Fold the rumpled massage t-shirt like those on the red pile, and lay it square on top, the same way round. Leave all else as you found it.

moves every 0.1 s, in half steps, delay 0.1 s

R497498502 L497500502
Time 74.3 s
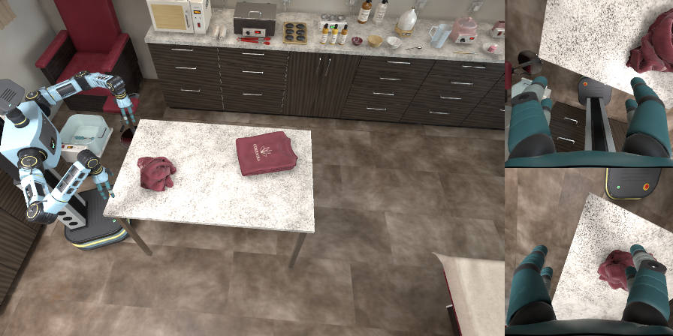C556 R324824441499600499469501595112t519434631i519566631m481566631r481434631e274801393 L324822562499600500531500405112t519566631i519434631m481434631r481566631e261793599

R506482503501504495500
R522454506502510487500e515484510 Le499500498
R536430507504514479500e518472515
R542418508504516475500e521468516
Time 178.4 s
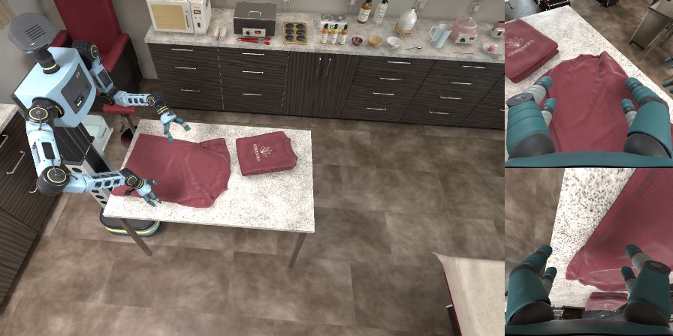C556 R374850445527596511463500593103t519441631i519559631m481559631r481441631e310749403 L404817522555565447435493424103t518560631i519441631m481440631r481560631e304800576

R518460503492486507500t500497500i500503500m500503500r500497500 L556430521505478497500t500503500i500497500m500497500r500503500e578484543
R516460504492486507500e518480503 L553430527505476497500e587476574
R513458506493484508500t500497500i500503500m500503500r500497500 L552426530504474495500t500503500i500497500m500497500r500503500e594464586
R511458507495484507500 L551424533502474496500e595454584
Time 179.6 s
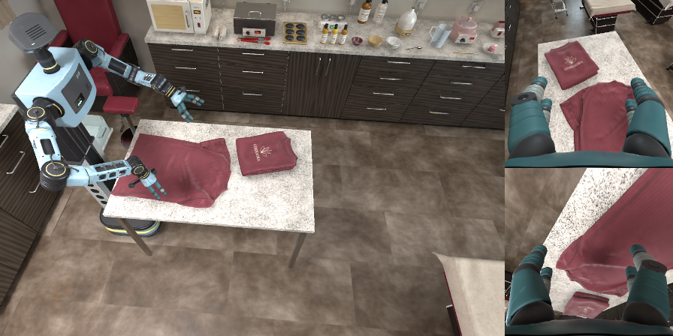C556 R379834446514599508443501582112t519434631i519566631m481566631r481434631e314742404 L427787534574562474466500406112t518566631i519434631m481434631r481566631e335783599

hold
hold
R498498504 L497498502
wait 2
R497498502 L497498502
hold
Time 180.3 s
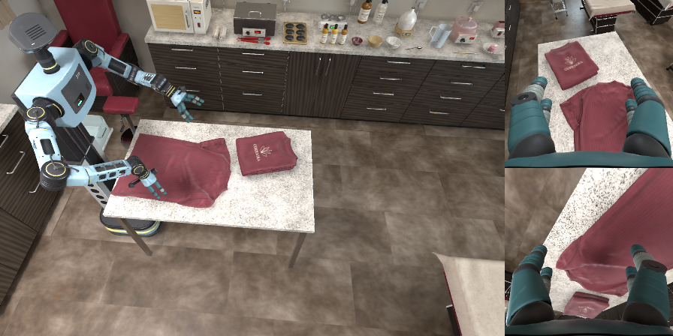C556 R379833446514599508443501582112t519434631i519566631m481566631r481434631e314742404 L427787534573562473466500406112t518566631i519434631m481434631r481566631e335783599

hold
B503500500
B512500500
B524500499
B534500498
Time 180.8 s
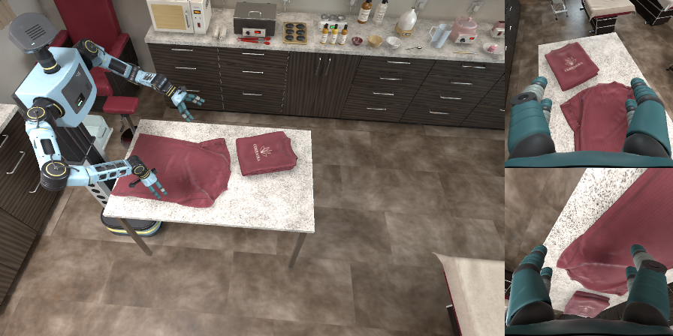C556 R383833446515598508443502582112t519434631i519566631m481566631r481434631e319742404 L430786534574562473466500406112t518566631i519434631m481434631r481566631e340783599

B541500498
B543500499
B541500499
B535500498
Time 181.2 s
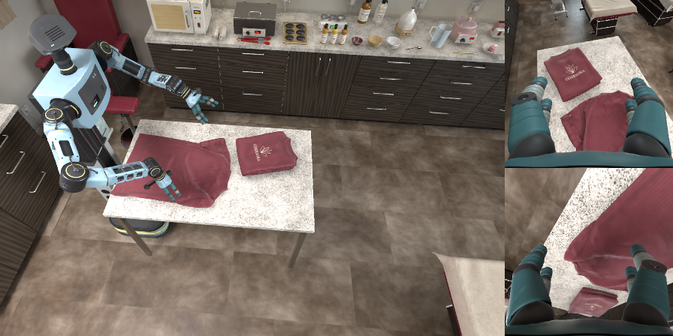C556 R400834444514599508443501582112t519434631i519566631m481566631r481434631e332742402 L449787531573563473466500406112t518566631i519434631m481434631r481566631e354783597

B525500499
B512500500
hold
hold
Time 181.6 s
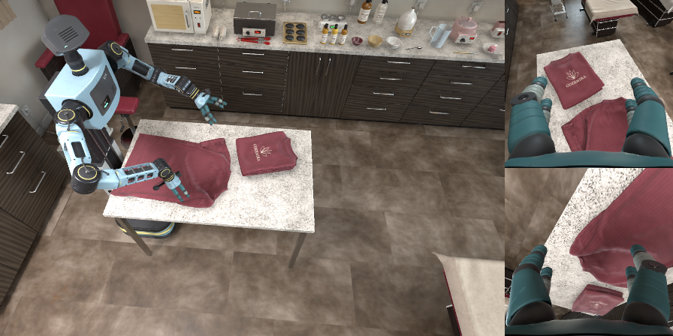C556 R409834443514599508444501583112t519434631i519566631m481566631r481434631e342742401 L457787530573563473465500406112t518566631i519434631m481434631r481566631e365783597

hold
hold
hold
hold
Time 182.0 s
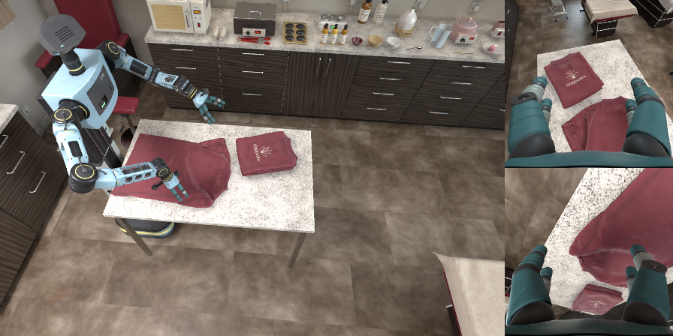C556 R408833443514599508444501583112t519434631i519566631m481566631r481434631e343742401 L456787530573562473465500406112t518566631i519434631m481434631r481566631e365783596

L497498502
hold
hold
hold
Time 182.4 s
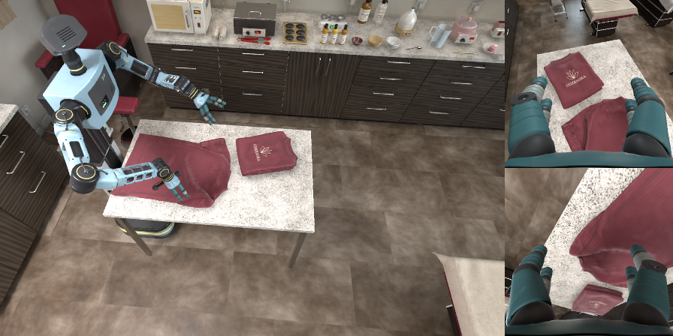C556 R408833443515599508444501583112t519434631i519566631m481566631r481434631e342742401 L456786530573562473465500406112t518566631i519434631m481434631r481566631e365783596

hold
hold
R498498501
L497502502
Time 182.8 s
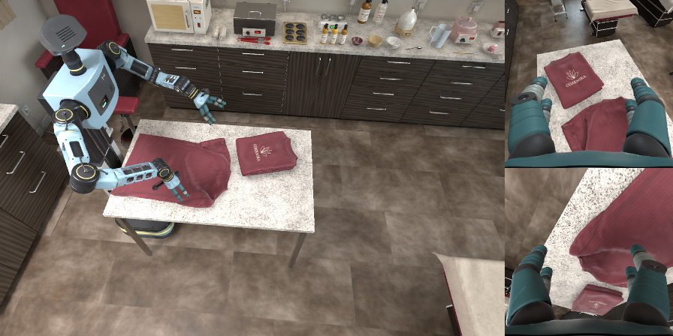C556 R408834443514599508444501583112t519434631i519566631m481566631r481434631e343742401 L456787530573562473465500406112t518566631i519434631m481434631r481566631e365783596

Re500506500 L495508503e502508499
Re499510498 L497514502e502514499
Re496514498 L497518502e503520498
R499496503e496516498 L499522503e503524498
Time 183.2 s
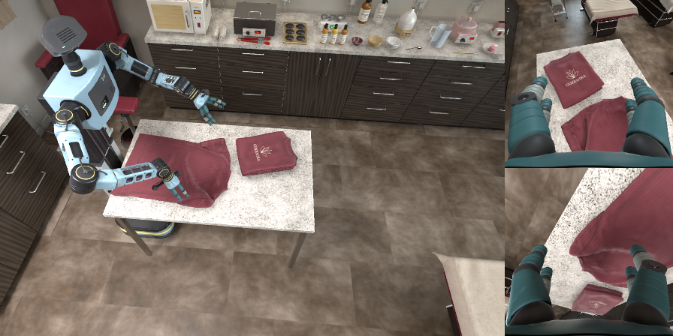C556 R408833443515599508444501583112t519434631i519566631m481566631r481434631e342743401 L456789530573562473465500406112t518566631i519434631m481434631r481566631e365785597

Re495520496 L499526503e502528499
Re494522497 L498530501e502532499
Re493526495 L497534502e501536497
Re493528495 L497538502e501540497
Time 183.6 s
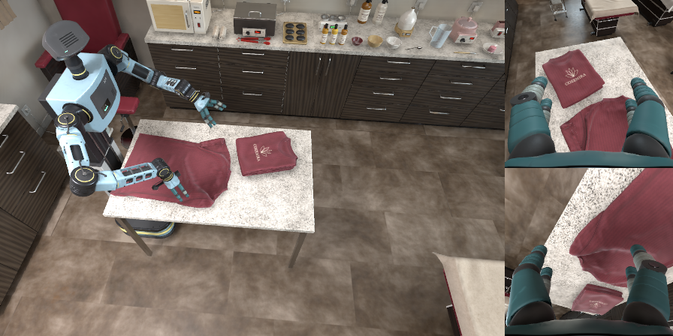C556 R408833443515599508444501583112t519434631i519566631m481566631r481434631e340747400 L456794530573562473465500406112t518566631i519434631m481434631r481566631e365790596

Re493532495 L497542502e502544499
Re493534495 L498546501e502548499
Re493536495 L499550503e502550499
Re493538495 L499552503e502552499
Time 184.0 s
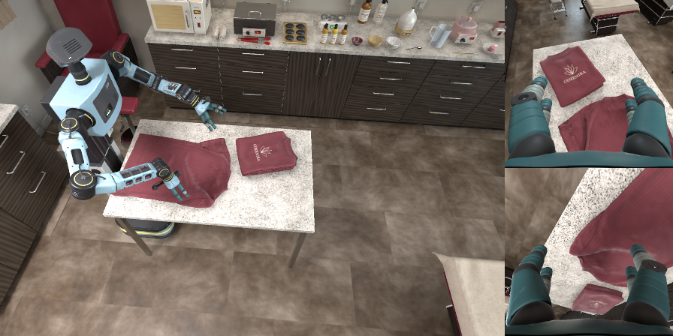C556 R408833443515599508444501583112t519434631i519566631m481566631r481434631e339751399 L456800530573562473465500406112t518566631i519434631m481434631r481566631e365796596

Re493540495 L497554502e502554499
Re494542497 L497556502e502556499
Re494542497 L497556502e502556499
Re495542499 L497558502e502556499
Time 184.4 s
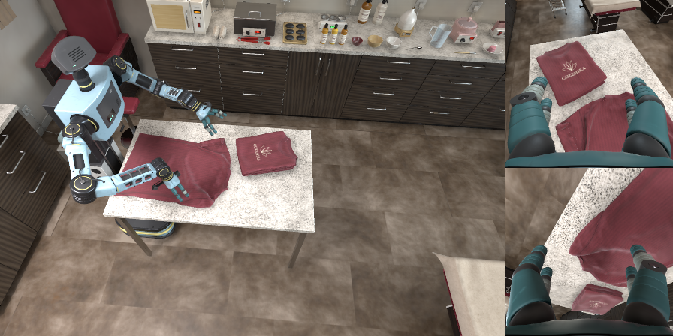C556 R408833443515599508444501583112t519434631i519566631m481566631r481434631e337757398 L456810530573562473465500406112t518566631i519434631m481434631r481566631e365805597

Re495544499 L498558501e499556498
Re496542498 L498558501e499554498
Re497540499 L499558503e499554498
Re499540498 L498556504e500554500
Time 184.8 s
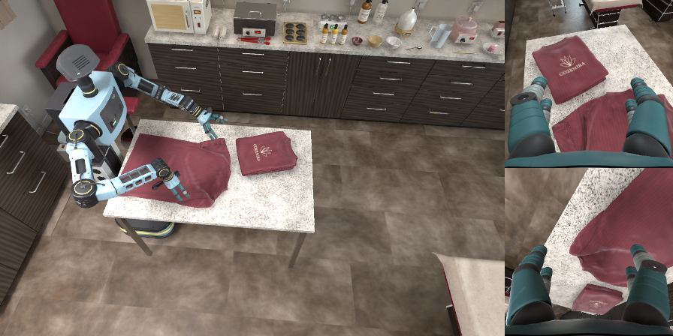C556 R408833443515599508444501583112t519434631i519566631m481566631r481434631e335766397 L456821530573562473465500406112t518566631i519434631m481434631r481566631e364817596

Re500542500 L498556504e500554500
Re500542500 L497554502e502554499
Re500542500 L498552501e502554499
R498500501e501542502 L498548501e503554498
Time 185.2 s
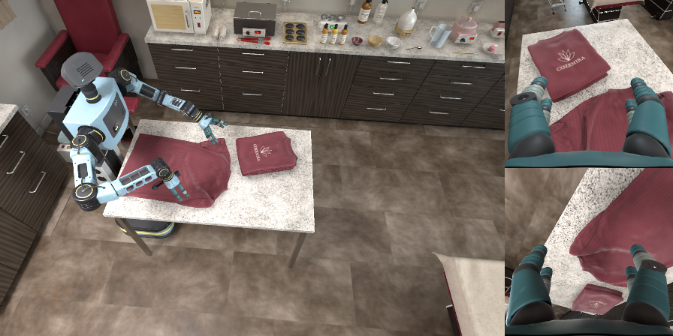C556 R408833443515599508444501583112t519434631i519566631m481566631r481434631e335773397 L456830530573562473465500406112t518566631i519434631m481434631r481566631e364826597

Re503544501 L498544501e505552497
Re503540501 L497542502e503550498
Re504536502 L497538502e503544498
Re504528502 L497534502e502536499
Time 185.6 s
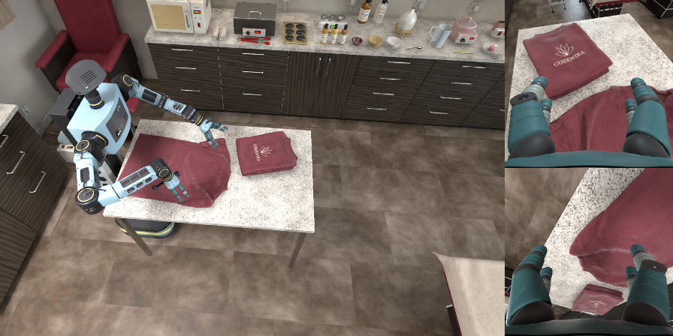C556 R408833443515599508444501583112t519434631i519566631m481566631r481434631e334780397 L456838530573562473465500406112t518566631i519434631m481434631r481566631e365835596

Re505524501 L499528503e502530499
Re504520502 L499526503e502526499
L498522501e501522497
L498516501e501516497
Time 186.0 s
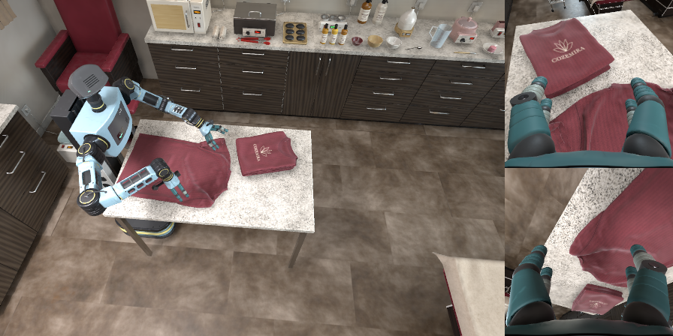C556 R408833443515599508444501583112t519434631i519566631m481566631r481434631e334783397 L456842530573562473465500406112t518566631i519434631m481434631r481566631e365838596

L498510501e502510499
hold
hold
hold
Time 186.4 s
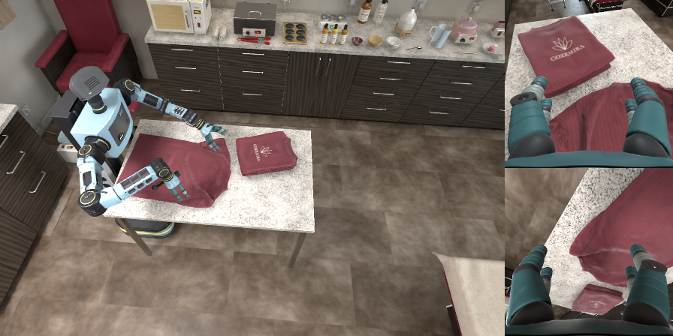C556 R408833443515599508444501583112t519434631i519566631m481566631r481434631e335784397 L456844530573562473465500406112t518566631i519434631m481434631r481566631e365841596

R506510503498504501500i500499500r500501500 L495506503500496507500t500499500i500501500m500501500r500499500
R515518503499510503500t500502500m500498500r500502500 L491510505501492513500t500498500m500502500r500498500e512490497
R524528502499514503500t500505501i500493502m500493502r500507502 L488514507500488521500t500495501i500507502m500507502r500493502e522480501
R530532504498518504500t500504500i500496500m500496500r500504500 L487518510502484524500t500496500i500504500m500504500r500496500e526474506
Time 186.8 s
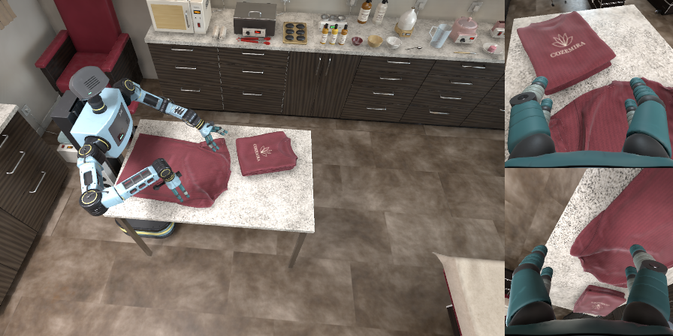C556 R409835443514599508446501584112t519435631i519565631m481565631r481435631e336784398 L455845531571566475468498405112t518565631i519435631m481435631r481565631e365840596

R533536504499520505500t500506502i500490503m500491503r500509503 L484520512503482529500t500495502i500509503m500509503r500491503e530470504
R534536503499522505500t500503499i500498499m500498499r500502499 L482522513502482531500t500497499i500502499m500502499r500498499e532468503
R537538504499522505500t500504501i500495501m500495501r500505501 L481522516501480534500t500495501i500508502m500508502r500492502e532466500
R539542503498524504500t500509501i500487502m500487502r500514502 L481524516500478537500t500499498i500500498m500500498r500500498e533464497
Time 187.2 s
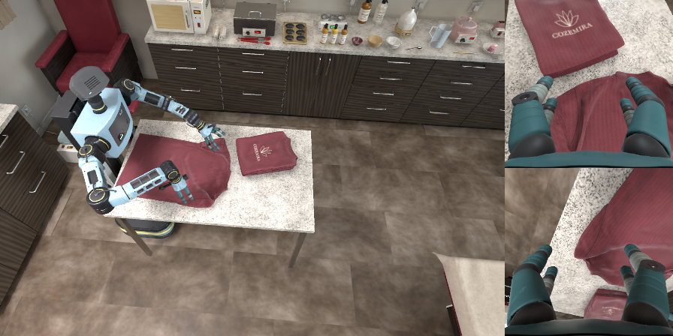C556 R416842443511599505458500591101t519441632i519558632m481558632r481442632e343785401 L453850533560578483480495402100t518559632i519442632m481442632r481558632e371834597

R542544501496526505500t500501500i500500499m500500499r500501500 L481526516501476538500t500498500i500503500m500503500r500497500e533464493
R544544500497526506500t500506500i500491501m500491501r500509501 L480528514502476540500t500491501i500513501m500513501r500487501e531466489
R544544500497526506500t500499498i500504497m500504497r500496497 L480526514502476540500t500498500i500501500m500501500r500499500e527472482
R543546503497526506500t500502500i500497500m500497500r500502500 L480526514502476540500t500492501i500510501m500510501r500490501e526472480
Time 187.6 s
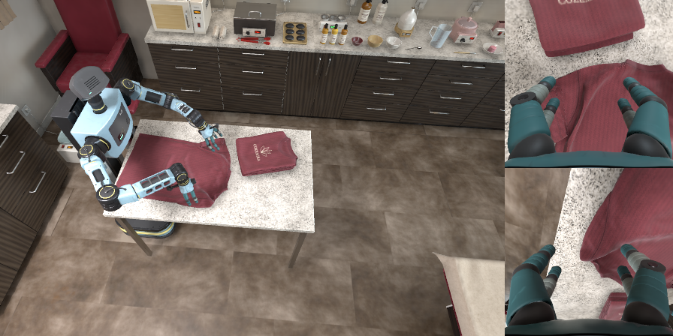C556 R424849443507600502472500596088t519447632i519551633m481551633r481449633e351787406 L450855535543590491495493400086t518553632i519450633m481450633r481550633e376829596

R543546503497528506500t500510500i500484500m500485500r500515500 L480524514501478538500t500501499i500497498m500497498r500503498e524472481
R543544503498526504500t500502500i500499499m500499499r500501499 L480522514501478538500t500496500i500505500m500505500r500495500e523470484
R540542502498526504500t500503500i500497500m500497500r500503500 L480522514502478536500t500500499i500497498m500497498r500503498e520476479
R538540501498524504500t500506499i500494499m500493499r500506499 L482524513502478536500t500496500i500506500m500506500r500495500
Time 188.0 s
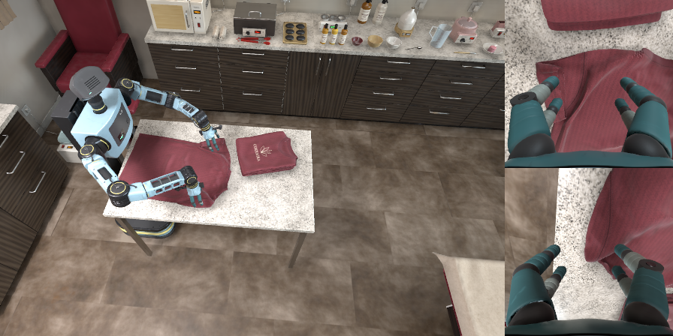C556 R431857443503600500487500599079t519451632i519546632m481547632r481454633e359789412 L446860538523597497510494401083t518551632i519451632m481451632r481549632e380825593

R535538501498522504500t500500499i500501499m500501499r500499499 L484522512502480531500t500499499i500499499m500499499r500501499
R532534500498520504500t500503499i500495499m500495499r500504499 L485520511501482530500t500495500i500507500m500507500r500493500
R528532500498518504500t500496500i500506499m500506499r500494499 L487518510501484525500t500501499i500498499m500498499r500502499
R523526500498516504500t500498500 L489514509501488522500t501500500i500499499m500499499r500501499
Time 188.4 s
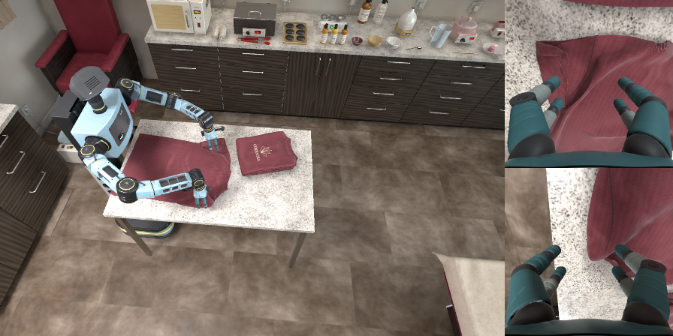C556 R436863443500600499498501600074t519454631i519543632m481544632r481456632e364792417 L444863539508600499520498402078t518548631i519454632m481454632r481546632e381824590

R514516501498510501500 L490510506502492515500t500501500
hold
R501500502 Li500499500m500499500
hold
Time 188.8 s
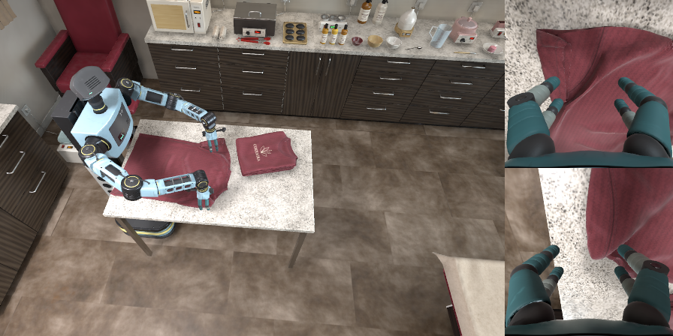C556 R439866443499600499503501600081t519452631i519548631m481548631r481452632e367794421 L443865540499600500525501403080t518548631i519452631m481452631r481548631e382823588

hold
hold
R499512505t500502500i500497500m500497500r500502500 L505516501t500495500i500505500m500505500r500494500
R499524510t500507500i500489500m500489500r500510500 L513530502t500489500i500511500m500511500r500489500
R500536512t500504500i500496500m500496500r500504500 L519544501t500497500i500506500m500506500r500494500
